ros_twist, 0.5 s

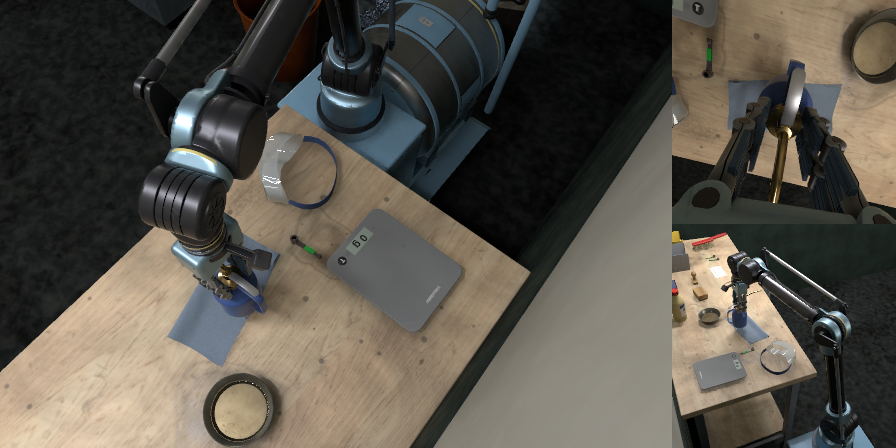R 906 250 1070, -1 1 -100, 100 7 -1, 39. Camera 1010 558 1858, -33 -26 -91, -63 77 0

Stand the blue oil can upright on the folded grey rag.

twist: {linear: {x: 0.001, y: -0.060, z: -0.097}, angular: {x: 0.00, y: 0.00, z: 0.00}}
gripper: {position: 0.029}
